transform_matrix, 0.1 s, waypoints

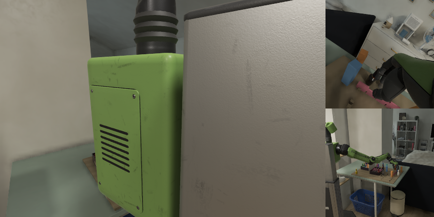R 449 -717 904, 2 -10 -99, -22 -97 9, 23, tips 15 28 125, 24 66 125, 6 66 125, -10 40 66. Base. Camera -127 218 1310, 59 -78 -22, -80 -60 0
matrix: 0.976 -0.217 0.022 0.449 -0.213 -0.972 -0.098 -0.717 0.043 0.091 -0.995 0.904; gripper: 0.023; thumb: 0.015 0.028 0.125; index: 0.024 0.066 0.125; middle: 0.006 0.066 0.125; ring: -0.010 0.040 0.066
base: 0.000 0.000 0.000

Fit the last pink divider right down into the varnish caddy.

matrix: 0.963 -0.269 0.011 0.443 -0.269 -0.963 -0.035 -0.719 0.020 0.031 -0.999 0.901; middle: 0.006 0.065 0.125; ring: -0.010 0.041 0.065
base: 0.000 0.000 -0.001
